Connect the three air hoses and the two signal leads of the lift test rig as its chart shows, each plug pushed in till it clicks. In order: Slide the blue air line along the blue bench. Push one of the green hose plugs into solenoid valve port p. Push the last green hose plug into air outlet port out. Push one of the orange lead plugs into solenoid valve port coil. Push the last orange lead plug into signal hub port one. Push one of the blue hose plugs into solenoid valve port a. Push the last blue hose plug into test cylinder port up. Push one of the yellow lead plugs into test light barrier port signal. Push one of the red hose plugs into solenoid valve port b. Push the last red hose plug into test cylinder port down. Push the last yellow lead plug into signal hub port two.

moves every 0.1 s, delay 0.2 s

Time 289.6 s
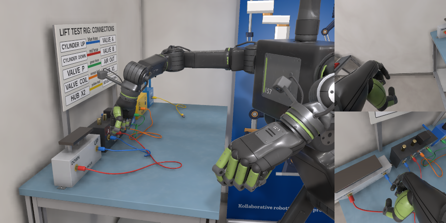C517 R454594489485585449464543583011t517528607i517566608m507543574r490540566l479539559e506540560 L529574371481597516594514530011t517472606i517434608m507456574r490460566l479461560e637535354

R510491519506483503500
R509491519506483503500
R509491519506483503500
R509490519506483504500
R509490519505483504500
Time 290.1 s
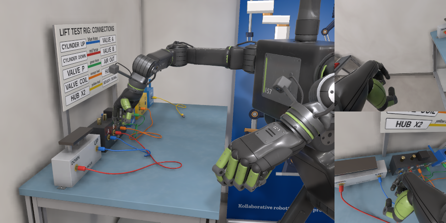C517 R460590499497590457437532571011t517528607i517566608m507543574r490540566l479539559e511537571 L529574371481597516594514530011t517472606i517434608m507456574r490460566l479461560e637535354

R510490519505483504500
R510491518505483505500
R510491518505483505500
R510491519504483505500
R510491519504483506500
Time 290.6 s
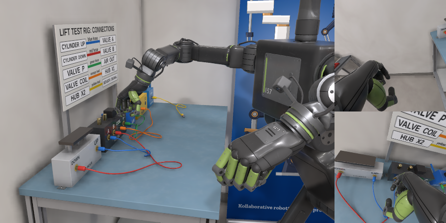C517 R465585509502594466416520550011t517528607i517566608m507543574r490540566l479539559e518535583 L529574371481597516594514530011t517472606i517434608m507456574r490460566l479461560e636535354

R510490518503483506500
R510490518503483506500
R510490518503483506500
R510490518502483507500
R510491518501483507500
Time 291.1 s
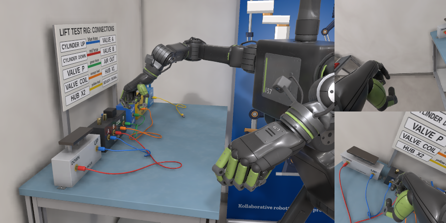C517 R470581519501597474403507522011t517528607i517566608m507543574r490540566l479539559e530535595 L529574371481597516594514530011t517472606i517434608m507456574r490460566l479461560e636535354

R510491519501483507500
R510490519501483506500
R510490519501483506500
R509491517500484506500
R508493513500488505500
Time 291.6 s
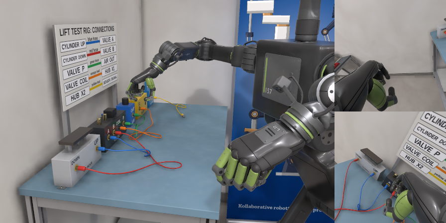C517 R475576529497597477401494490011t517528607i517566608m507543574r490540566l479539559e545536606 L529574371481597516594514530011t517472606i517434608m507456574r490460566l479461560e636535354

R505494510500491504500
R503497505
hold
hold
hold
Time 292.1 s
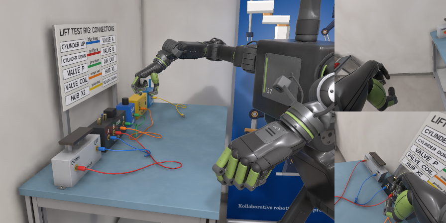C517 R478573535493597476406486470011t517528607i517566608m507543574r490540566l479539559e556537610 L529574371481597515594514530011t517472606i517434608m507456574r490460566l479461560e636535354

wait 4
R501499499
R501499498499499500500
R501499497498499500500
R501499496497499500500
R501498493495499500500
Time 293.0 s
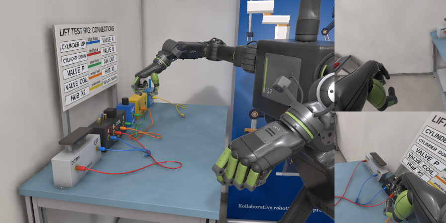C517 R478573534494597475406486470011t517528607i517566608m507543574r490540566l479539559e556537610 L529574371481597515594514530011t517472606i517434608m507456574r490460566l479461560e636535354

R502497490494498500500
R502496488493498500500
R502496487492498500500
R502495485490497499500
R502493484488497499500
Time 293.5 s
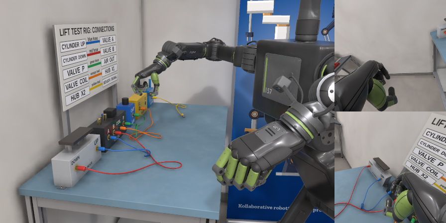C517 R478572529495594465406483469011t517528607i517566608m507543574r490540566l479539559e555537610 L529574371481597515594514530011t517472606i517434608m507456574r490460566l479461560e636535354

R502491484487498500500
R502490483486498500500
R501488482484498500500
R500487483483499499500
R499485484482500499500
